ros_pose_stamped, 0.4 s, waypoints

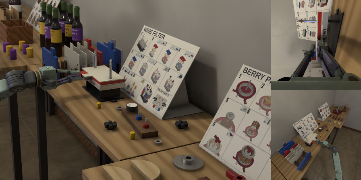R 679 -172 95, 89 46 -2, -2 -1 -100, 8. Base. Camera 876 -1866 655, 3 94 -34, 100 -2 3
pose: {position: {x: 0.6786, y: -0.1716, z: 0.0946}, orientation: {x: -0.611, y: 0.372, z: -0.364, w: 0.596}}
gripper: {position: 0.0082}
base: {forward: 0.0000, left: 0.0000, turn_left: 0.000}

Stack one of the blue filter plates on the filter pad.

pose: {position: {x: 0.6331, y: -0.1186, z: 0.1295}, orientation: {x: -0.730, y: 0.448, z: -0.266, w: 0.442}}
gripper: {position: 0.0230}
base: {forward: 0.0000, left: -0.0001, turn_left: 0.000}
